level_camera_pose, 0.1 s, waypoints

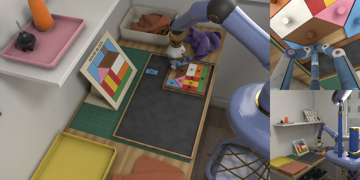R 125 1051 1018, 0 100 0, -99 0 -14, 7, tips 0 -11 146, 10 6 146, -10 6 146. Base. Camera 1092, -6 77 64, 100 8 0
R531763504500600500401500486007t500500500i500500500m500500500 B500500500

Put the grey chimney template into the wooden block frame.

R531763504500600500401500486000t500501500i499499499m501499499
